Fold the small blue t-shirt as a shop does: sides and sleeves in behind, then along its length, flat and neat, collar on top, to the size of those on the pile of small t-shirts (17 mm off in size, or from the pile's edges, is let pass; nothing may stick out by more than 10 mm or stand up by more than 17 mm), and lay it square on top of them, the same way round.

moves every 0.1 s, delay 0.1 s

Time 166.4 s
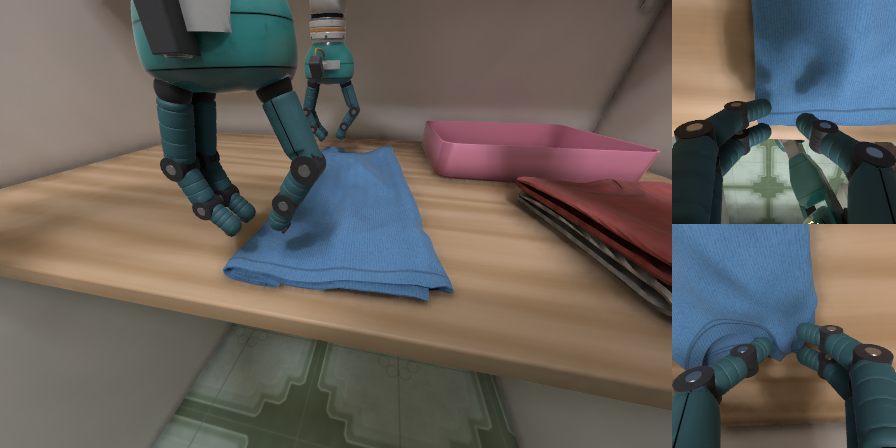C532 R499522377502599510403500523020t500481645i512518647m488518647e559467328 L484522292502600500598498481020t500519645i512481647m488482647e411462272 E476532

R508501499499509501500 L501497509499491500500
R508500500500510501500 L501498510500490500500
R508500499500511501500 L500498510500489500500
R509500499499512501500 L499497510500488500500
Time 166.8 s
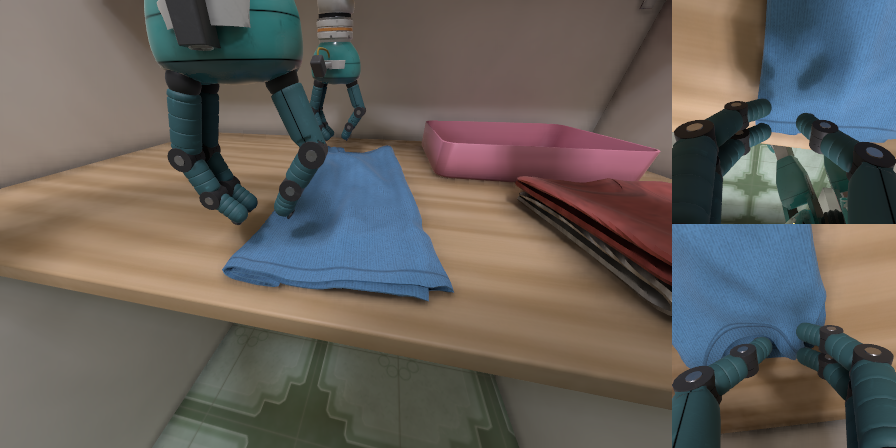C532 R502522377502600509406499535020t500481645i512518647m488518647e561466328 L484521295502600499600498494020t500519645i512481647m488482647e412461273 E476532

R510500499499513501500 L500497512500488499500
R510500498499514502500 L501497513499487499500
R510500498499515502500 L501497513499486500500
R511500499499515501500 L501497513500485500500
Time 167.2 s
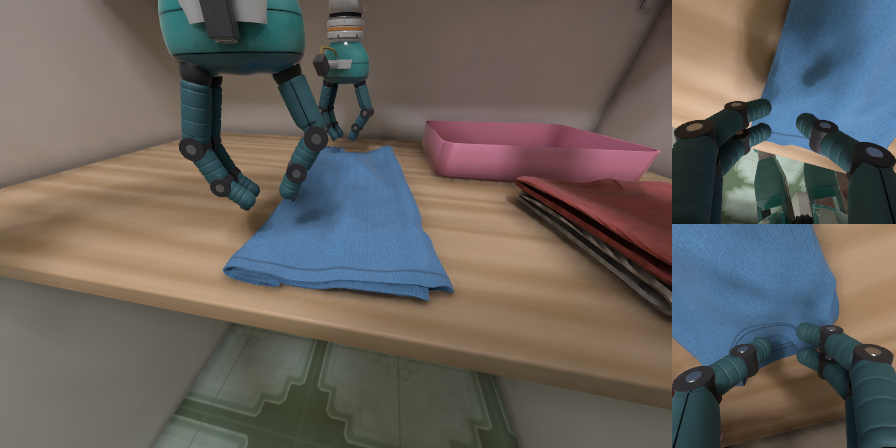C532 R506522376501600507416497554020t500481645i512518647m488518647e565466328 L485520301503600499599497513020t500519645i512481647m488482647e413461274 E476532

R511500498499516501500 L501498514500485500500
R512500498499516501500 L501498515500485499500
R513500499500516502500 L501497515500484499500
R512501499500517502500 L501497514499483500500
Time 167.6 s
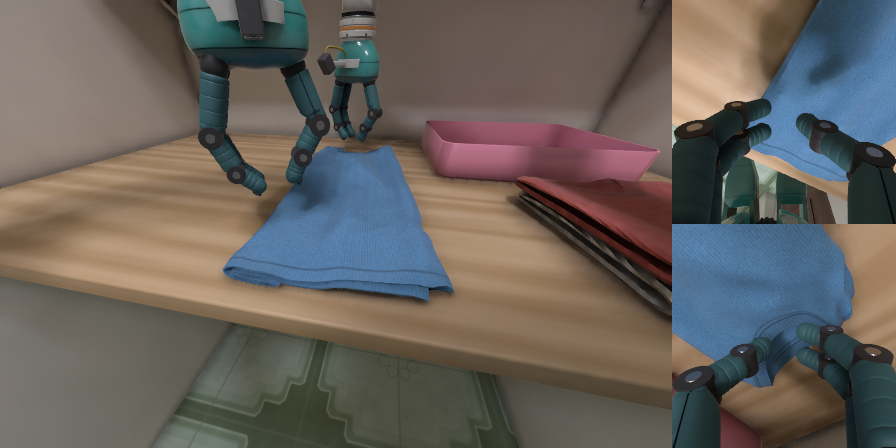C532 R511522375501600506431497572020t500481645i512518647m488518647e569467327 L485519307504600499594496535020t500519645i512481647m488482647e415461275 E476532

R512501499499517501500e510497498 L501498514499483500500
R512501499498517501500 L501499515500484499500
R512500499499516501500 L501499515500483499500
R513501498499516501500 L502500514499483500500
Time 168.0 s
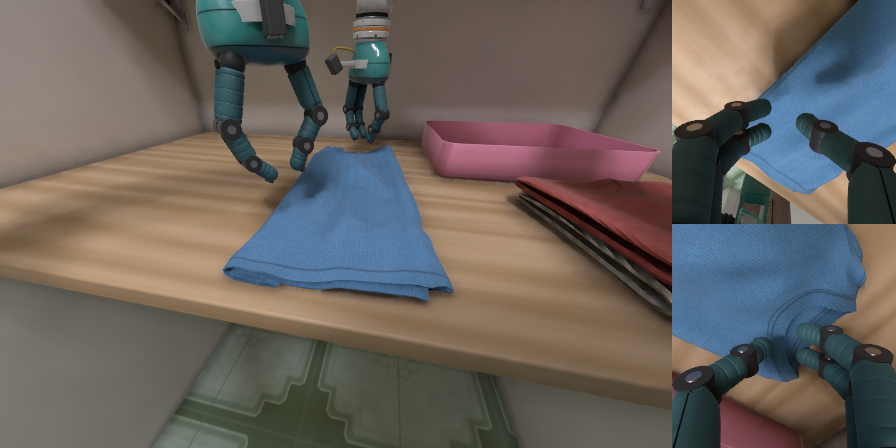C532 R517522375500600504452496588020t500481645i512518647m488518647e574466326 L485518313505600499581496558020t500519645i512481647m488482647e418460276 E476532

R513501498499516501500 L503500513499485500500
R513501499499516500500 L503500513500486500500
R512501498499515500500 L502500514500487499500
R513501498498515501500 L502500513499488499500
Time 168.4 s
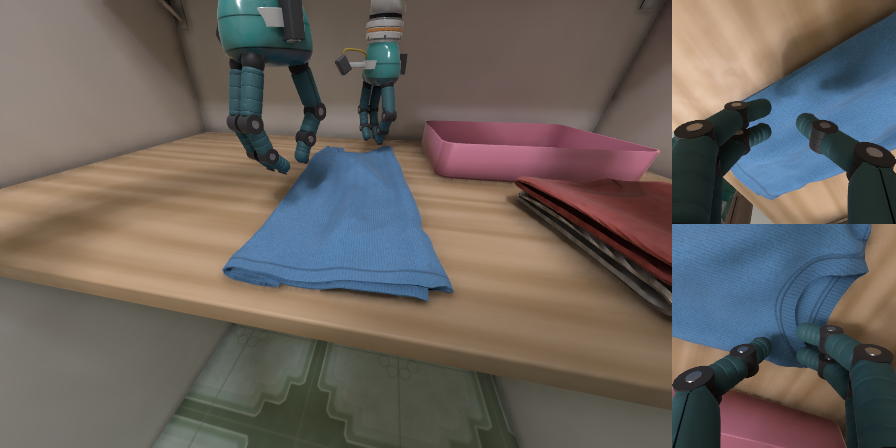C532 R522522374501600503474497597020t500481645i512518647m488518647e579466325 L487518319506600499566497575020t500519645i512481647m488482647e421460277 E476532

R512502498498515501500 L502500512499488500500
R510502499499515500500 L502500513499488500500
R508502499499515500500 L502501513500488499500
R505502499499514500500 L502501513500489499500
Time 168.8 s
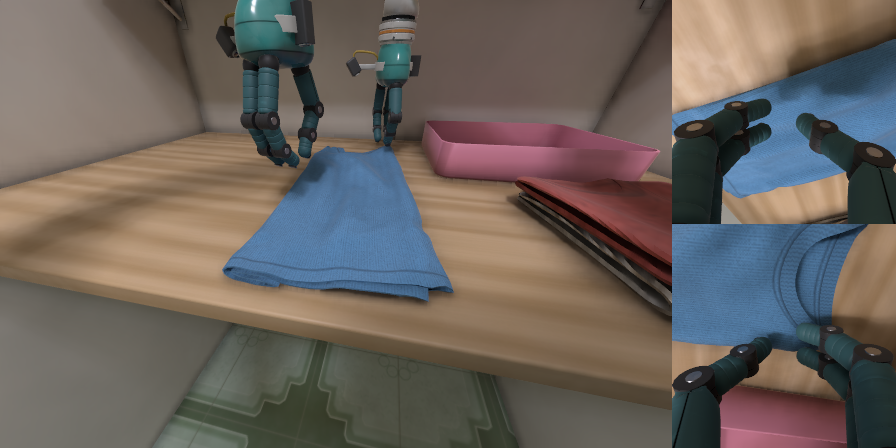C532 R527523373500600501497499600020t500481645i512518647m488518647e583467324 L487518325507600498551498586020t500519645i512481647m488482647e425460278 E476532

R503502499499512500500 L503501512499489500500
R501503499500508501500 L503501512499489500500
R500505500500504501500 L503501511500490500500
R500506500 L502501510500490500500
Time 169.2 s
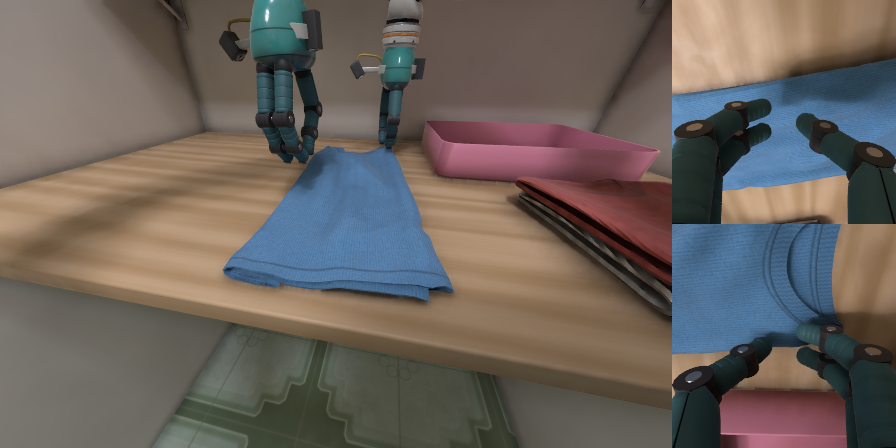C532 R528524373499600500513500599020t500481645i512518647m488518647e584467323 L489519330508600498536499593020t500519645i512481647m488482647e430461279 E476532

R501507500 L501501509500491499500
R501508500 L502502509499491499500
R500509500 L502502508499492500500
R500509500 L502501507500493500500
